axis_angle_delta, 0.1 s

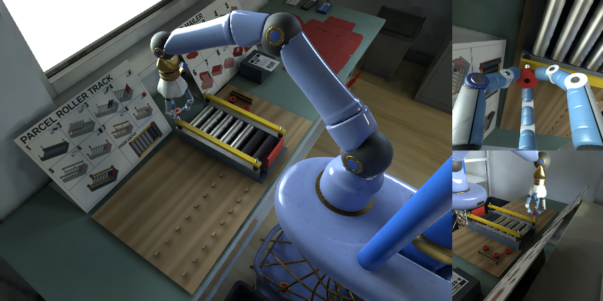R 641 27 150, -1 -2 -100, -97 25 0, 23, tips 0 -20 146, 17 10 146, -16 10 146. Base. Camera 78 549 900, 35 -50 -79, -82 -57 0

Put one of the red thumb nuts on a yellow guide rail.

position: -0.1 0.1 -1.3; gripper: 0.8; thumb: 0.0 1.4 -0.6; index: -1.5 -0.9 -0.8; middle: 1.6 -1.1 -0.9
base: 0.0 0.0 0.0
